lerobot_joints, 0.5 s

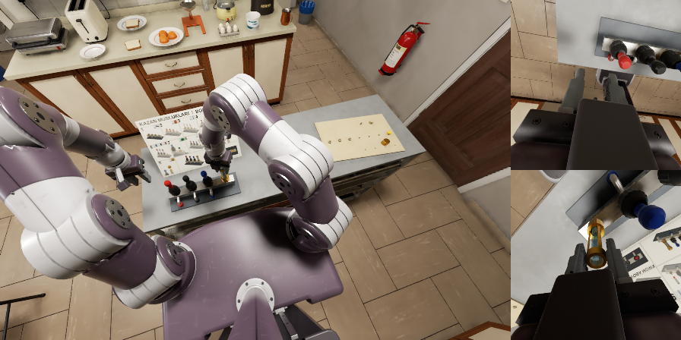R joints -31 36 25 93 0 26 -122, 404 17 999, 0 0 -100, 46 89 0, 31. L joints 19 21 21 109 0 30 -19, 395 305 1081, 0 0 -100, 1 -100 0, 33. Torso joints 856. Base. Camera 4 -16 1713, 45 -13 -89, -27 -96 0
{"right_j1.pos": -30.8, "right_j2.pos": 36.3, "right_j3.pos": 25.4, "right_j4.pos": 92.5, "right_j5.pos": 0.4, "right_j6.pos": 25.8, "right_j7.pos": -122.1, "right_grip.pos": 33, "left_j1.pos": 19.2, "left_j2.pos": 21.0, "left_j3.pos": 20.5, "left_j4.pos": 108.8, "left_j5.pos": 0.4, "left_j6.pos": 29.6, "left_j7.pos": -19.2, "left_grip.pos": 36, "t1.pos": 856.4, "forward.pos": 0.0, "left.pos": 0.0, "turn_left.pos": 0.0}

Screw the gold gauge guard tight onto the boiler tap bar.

{"right_j1.pos": -31.0, "right_j2.pos": 36.1, "right_j3.pos": 25.5, "right_j4.pos": 92.7, "right_j5.pos": -0.6, "right_j6.pos": 25.5, "right_j7.pos": -121.0, "right_grip.pos": 27, "left_j1.pos": 19.2, "left_j2.pos": 21.0, "left_j3.pos": 20.5, "left_j4.pos": 108.9, "left_j5.pos": 0.4, "left_j6.pos": 29.5, "left_j7.pos": -19.2, "left_grip.pos": 36, "t1.pos": 856.4, "forward.pos": 0.0, "left.pos": 0.1, "turn_left.pos": 0.0}
